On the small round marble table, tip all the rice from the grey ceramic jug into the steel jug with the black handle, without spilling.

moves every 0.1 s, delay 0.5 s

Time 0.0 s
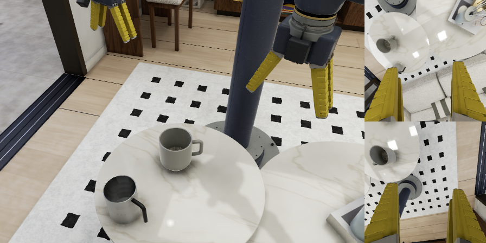C543 R445605465500600500419500559110e423542548 L550589364500600500581500441110e635541374

hold
L500501500
L500502501501499501500
L500504502502498501500
L500507503503496502496
L499511505504495503500
L498514506506494503496
L498516508507493504500
L497519509508492505495
L498521510508491506500
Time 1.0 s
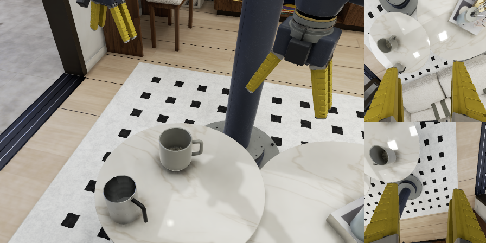C543 R445605465500600500419500559110e423542548 L550590364499600501582501442110e636541374

L498523512509490506495
L498524514510489507500
L497526515510489507495
L497527515510489507500
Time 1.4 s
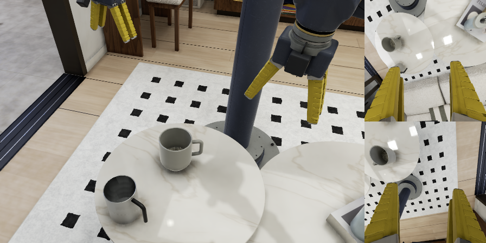C543 R445605465500600500419500559110e423542548 L549596367495599509586509450103e637544376

L497528515511488507495e512518512
L498527516511488507500
L497528517511489507494
L497527517511488507500
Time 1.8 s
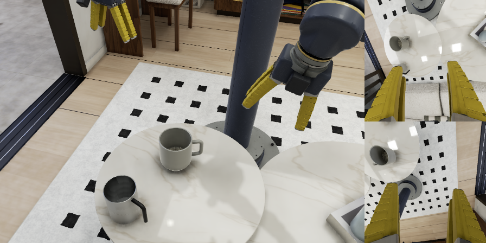C543 R445605465500600500419500559110e423542548 L549605372484597521591522465094e642549379

L497528518511488507495
L497527518510488507500
L496527518510488507494
L496527517511488507500
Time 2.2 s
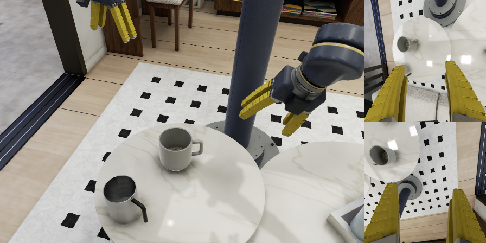C543 R445605465500600500419500559110e423542548 L548615377473591530593533482087e647556383

L496527518511488507495
L496526517510488507500
L497526518510489507494
L496526518511488507500
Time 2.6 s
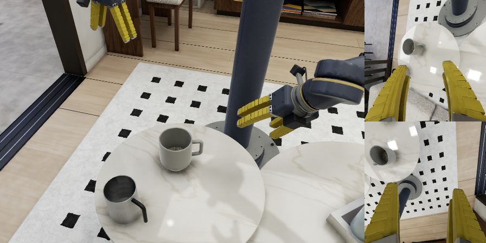C543 R445605465500600500419500559110e423542548 L546628386458582539590544506078e652562389

L494526518511488507494
L493525517510488507500
L493524517510488507494
L494523516511488507500
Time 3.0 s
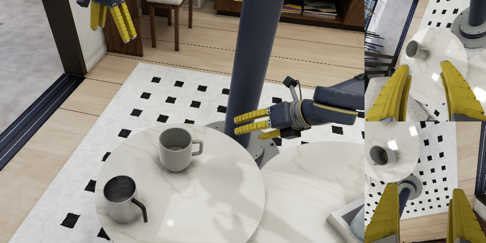C543 R445605465500600500419500559110e423542548 L545639393443570543582549529070e655570396

L494523516511488507494
L494523515510488507500
L494522514510488507494
L494522513511488507500
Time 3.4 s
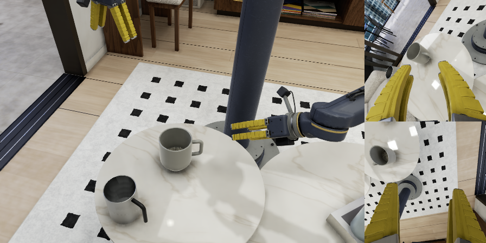C543 R445605465500600500419500559110e423542548 L543650400430557542571550549061e657581405

L493521513511488507494
L493520512510488506500
L492519511510488506500
L492518510511488507500e483525541
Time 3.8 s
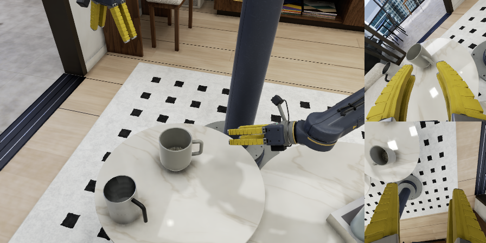C543 R445605465500600500419500559110e423542548 L540659407418544538556547568053e657593419

L491517509511488507500e479525545
L491517508511488506500e476523544
L491516507510488506500e474520541
L491514505510488506500e472517537
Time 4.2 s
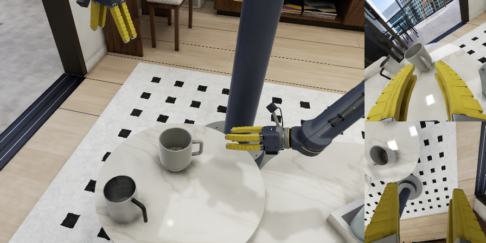C543 R445605465500600500419500559110e423542548 L538668412409530529539539583045e653604434

L491513504510489506500e471514534
L491511503510489506500e470512530
L491510502509490505500e471510526
L492509501508491504500e473507522
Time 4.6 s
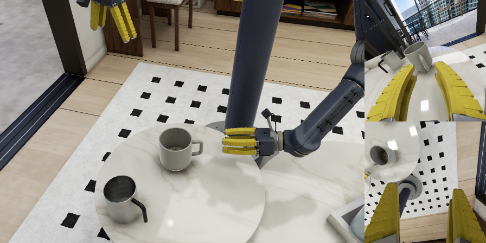C543 R445605465500600500419500559110e423542548 L534675416403518517521528594045e645614451

L493507500507492504500e474506519
L494505500505493504500
L494504500504495503500e482503512
L496503500504496502500
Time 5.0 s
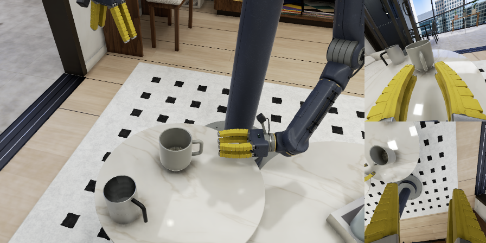C543 R445605465500600500419500559110e423542548 L531681418400507503504515599045e633620465

L497502499e490501508
L499501499501498500500
hold
hold
